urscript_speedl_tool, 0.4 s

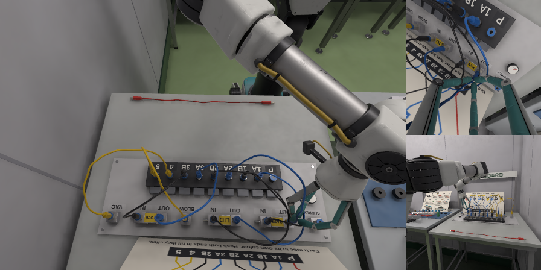R 222 561 46, -20 92 -35, 98 20 -3, 6, tips 0 -11 199, 8 4 198, -6 5 199. Base. Camera 654, -1 90 43, 100 1 0

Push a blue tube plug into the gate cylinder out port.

speedl(in_tool([0.007, 0.002, -0.022, 0.00, 0.00, 0.00]), a=5)
rq_move(225)
set_thumb([0.000, -0.003, -0.001])
set_index([0.001, 0.000, 0.001])
set_middle([0.000, 0.001, -0.001])
set_base([0.000, 0.000, 0.000])
